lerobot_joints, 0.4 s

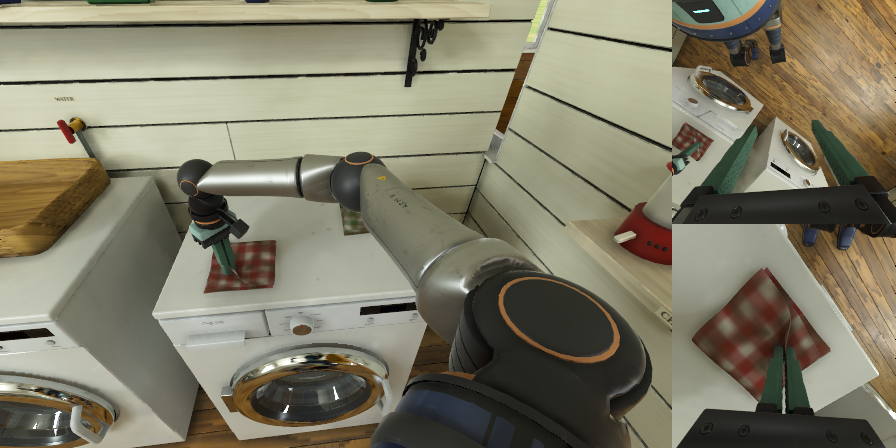R joints 84 35 -92 64 88 -83 29, 561 -264 868, 1 0 -100, 0 100 0, 3. L joints 134 37 -96 97 127 -106 63, 368 162 1182, 0 0 -100, 0 100 0, 80. Torso joints 327. Camera 93 -66 1358, 49 -60 -63, -78 -63 0
{"right_j1.pos": 84.4, "right_j2.pos": 34.8, "right_j3.pos": -91.8, "right_j4.pos": 63.7, "right_j5.pos": 87.7, "right_j6.pos": -83.1, "right_j7.pos": 29.2, "right_grip.pos": 4, "left_j1.pos": 133.6, "left_j2.pos": 37.5, "left_j3.pos": -96.3, "left_j4.pos": 96.8, "left_j5.pos": 127.3, "left_j6.pos": -105.6, "left_j7.pos": 62.7, "left_grip.pos": 100, "t1.pos": 327.2}

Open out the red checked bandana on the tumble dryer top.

{"right_j1.pos": 86.5, "right_j2.pos": 35.2, "right_j3.pos": -90.7, "right_j4.pos": 64.3, "right_j5.pos": 88.3, "right_j6.pos": -86.1, "right_j7.pos": 29.4, "right_grip.pos": 7, "left_j1.pos": 133.6, "left_j2.pos": 37.5, "left_j3.pos": -96.3, "left_j4.pos": 96.8, "left_j5.pos": 127.3, "left_j6.pos": -105.7, "left_j7.pos": 62.7, "left_grip.pos": 100, "t1.pos": 327.1}
